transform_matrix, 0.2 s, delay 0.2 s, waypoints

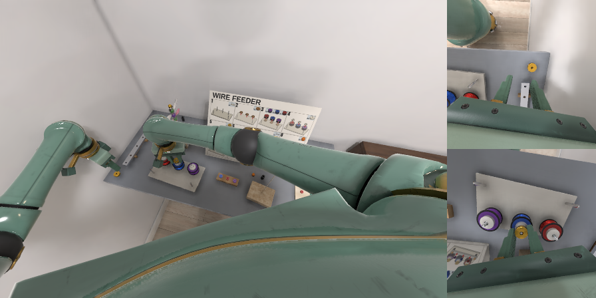R 449 101 73, 0 0 -100, 15 99 0, 24. L 477 350 91, 0 0 -100, 64 77 0, 38. Base. Head -15 58. Camera 107 -18 641, 51 -14 -85, -26 -97 0
right matrix: -0.988 0.154 -0.003 0.449 0.154 0.988 0.002 0.101 0.003 0.001 -1.000 0.073; gripper: 0.024
left matrix: -0.768 0.640 0.000 0.477 0.640 0.768 0.002 0.350 0.002 0.002 -1.000 0.091; gripper: 0.038
base: 0.000 0.000 0.000
head: -0.262 1.012

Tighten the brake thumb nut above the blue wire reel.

right matrix: -0.528 0.849 -0.001 0.450 0.849 0.528 0.003 0.101 0.003 0.000 -1.000 0.073; gripper: 0.039
left matrix: -0.769 0.640 0.006 0.477 0.640 0.769 0.000 0.351 -0.004 0.003 -1.000 0.092
base: 0.000 0.000 0.001
head: -0.261 1.012
